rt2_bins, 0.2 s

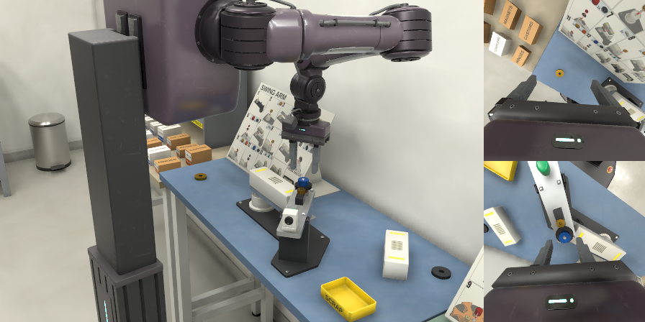R 365 -59 217, 0 0 -100, -46 89 0, 46. L 426 447 252, -1 0 -100, 40 -92 0, 110. Base. Camera -475 -977 772, 53 75 -40, 82 -58 -1

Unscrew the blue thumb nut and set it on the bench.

0 128 128 112 128 128 128 147 128 128 128 128 128 128 0 128 128 128
